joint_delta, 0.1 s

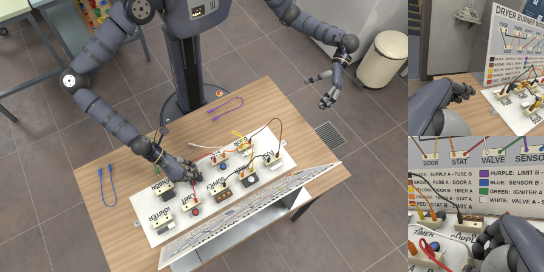R joints 25 67 -53 93 118 -12 -5, 539 -297 50, 15 67 -73, 99 -9 12, 12, tips 15 28 125, 15 65 125, 6 43 74, -10 40 66, -21 39 59. L joints 17 31 3 88 88 -74 0, 539 236 139, -15 -79 -59, -96 25 -9, 96, tips 15 12 123, 21 -106 124, 4 -106 125, -13 -107 122, -28 -104 102. Torso joints 764. Camera 941 -442 1131, -42 20 -89, 51 86 -4

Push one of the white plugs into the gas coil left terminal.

R505518501514501496512501t500500500i500500500m500500500r500500501l500500500
